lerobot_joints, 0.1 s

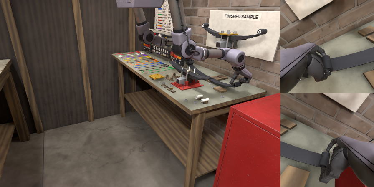R joints 13 -2 72 2 -48 11, 556 -239 916, 0 17 -99, 99 -14 -2, 36, tips 15 11 114, 24 82 115, 5 43 74, -11 40 66, -27 38 59. L joints 13 -2 72 2 -49 10, 557 238 919, 0 -17 -98, -99 -14 2, 0, tips 17 -42 105, 21 -52 106, 5 -45 63, -12 -43 56, -28 -40 51. Torso joints 758. Base. Camera -439 -984 1353, 37 83 -41, 91 -41 -1
{"right_j1.pos": 12.7, "right_j2.pos": -1.8, "right_j3.pos": 71.7, "right_j4.pos": 1.6, "right_j5.pos": -47.8, "right_j6.pos": 10.7, "right_grip.pos": 37, "right_thumb_x.pos": 15.4, "right_thumb_y.pos": 11.4, "right_thumb_z.pos": 114.3, "right_index_x.pos": 23.9, "right_index_y.pos": 81.6, "right_index_z.pos": 115.1, "right_middle_x.pos": 5.0, "right_middle_y.pos": 43.3, "right_middle_z.pos": 73.9, "right_ring_x.pos": -11.3, "right_ring_y.pos": 40.4, "right_ring_z.pos": 65.5, "right_little_x.pos": -27.1, "right_little_y.pos": 37.9, "right_little_z.pos": 59.2, "left_j1.pos": 12.9, "left_j2.pos": -1.5, "left_j3.pos": 72.4, "left_j4.pos": 2.4, "left_j5.pos": -48.6, "left_j6.pos": 10.2, "left_grip.pos": 0, "left_thumb_x.pos": 17.3, "left_thumb_y.pos": -42.4, "left_thumb_z.pos": 105.5, "left_index_x.pos": 21.4, "left_index_y.pos": -52.0, "left_index_z.pos": 106.4, "left_middle_x.pos": 5.0, "left_middle_y.pos": -45.1, "left_middle_z.pos": 63.3, "left_ring_x.pos": -11.8, "left_ring_y.pos": -42.8, "left_ring_z.pos": 55.7, "left_little_x.pos": -27.7, "left_little_y.pos": -39.8, "left_little_z.pos": 50.7, "t1.pos": 757.7, "forward.pos": 0.0, "left.pos": 0.0, "turn_left.pos": 0.0}

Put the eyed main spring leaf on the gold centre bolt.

{"right_j1.pos": 12.9, "right_j2.pos": -1.8, "right_j3.pos": 71.0, "right_j4.pos": 1.6, "right_j5.pos": -47.2, "right_j6.pos": 10.7, "right_grip.pos": 38, "right_thumb_x.pos": 15.4, "right_thumb_y.pos": 11.2, "right_thumb_z.pos": 113.4, "right_index_x.pos": 23.4, "right_index_y.pos": 81.6, "right_index_z.pos": 114.4, "right_middle_x.pos": 5.0, "right_middle_y.pos": 43.3, "right_middle_z.pos": 74.1, "right_ring_x.pos": -11.4, "right_ring_y.pos": 40.4, "right_ring_z.pos": 65.2, "right_little_x.pos": -27.2, "right_little_y.pos": 38.0, "right_little_z.pos": 58.9, "left_j1.pos": 12.9, "left_j2.pos": -1.4, "left_j3.pos": 72.5, "left_j4.pos": 2.7, "left_j5.pos": -48.7, "left_j6.pos": 9.8, "left_grip.pos": 0, "left_thumb_x.pos": 18.3, "left_thumb_y.pos": -57.2, "left_thumb_z.pos": 97.9, "left_index_x.pos": 20.4, "left_index_y.pos": -38.0, "left_index_z.pos": 96.3, "left_middle_x.pos": 5.0, "left_middle_y.pos": -44.6, "left_middle_z.pos": 63.2, "left_ring_x.pos": -11.6, "left_ring_y.pos": -42.9, "left_ring_z.pos": 55.7, "left_little_x.pos": -27.5, "left_little_y.pos": -39.9, "left_little_z.pos": 50.6, "t1.pos": 757.8, "forward.pos": -0.1, "left.pos": 0.0, "turn_left.pos": 0.0}
